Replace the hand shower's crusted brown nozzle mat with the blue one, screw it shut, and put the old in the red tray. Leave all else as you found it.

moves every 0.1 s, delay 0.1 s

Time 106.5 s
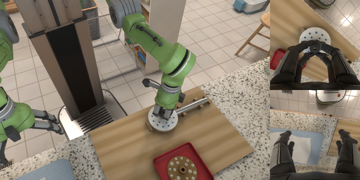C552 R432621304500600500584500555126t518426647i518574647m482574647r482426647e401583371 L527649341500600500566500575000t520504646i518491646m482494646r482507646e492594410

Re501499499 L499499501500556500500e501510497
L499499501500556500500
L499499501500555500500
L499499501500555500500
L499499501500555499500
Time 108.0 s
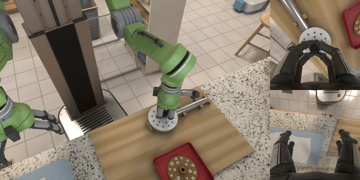C552 R431621304500600500584500555126t518426647i518574647m482574647r482426647e401583371 L527649341500600500485500401000t520504646i518491646m482495646r482507646e493602409

hold
Lt499493496i500512494m500513493r500487493
L499499501500499500500t499503499i500503498m500502497r500497497
L500499501500498500500t499513501i500492500m500490500r500509500
L500499501499497500500t499516501i500489501m500485501r500513501
L499499501499491499500t498516501i500487501m500484501r500515501
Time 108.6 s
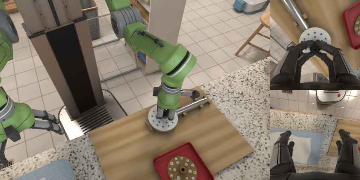C552 R432621304500600500584500555126t518426647i518574647m482574647r482426647e401583371 L527649341500600500488500401012t519514646i518486646m482489646r482513646e493602409

L499499502500482499500i500490501m500486501r500510501
L500499501500467500500t500502500i500496500m500494500r500504500
L500499501500453500500t500499500i500500501m500499500r500500501
L500500501500446500500i500502500m500503500r500499500e501496499
L499499501500445500500
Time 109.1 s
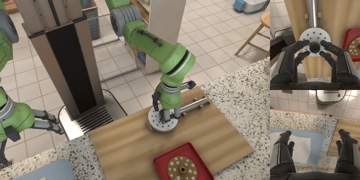C552 R432621304500600500584500555126t518426647i518574647m482574647r482426647e401583371 L527649341500600500551500414027t518521646i518479647m482478647r482521647e493601409

L500498501500444500500
L499499501500444500500
L499500501500445500500
L500499501499445500500
L500499501500444500500
